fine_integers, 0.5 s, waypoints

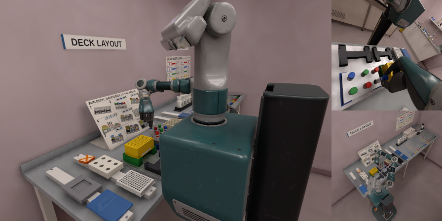R 478 -323 138, -1 0 -100, -71 71 0, 5, tips 16 33 124, 15 61 126, 7 44 64, -10 42 57, -22 41 52. Base. Camera -66 356 489, 52 -80 -30, -84 -54 -4
47758,-32257,13754,11960,-28981,-2,451,1565,3337,12440,1534,6137,12578,650,4439,6447,-1000,4243,5719,-2196,4147,5176,0,0,0

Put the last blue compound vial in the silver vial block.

47868,-32333,11957,11944,-28938,-144,0,1627,4075,12233,1641,5372,12359,645,4462,6455,-1006,4249,5716,-2164,4144,5185,-3,-22,0
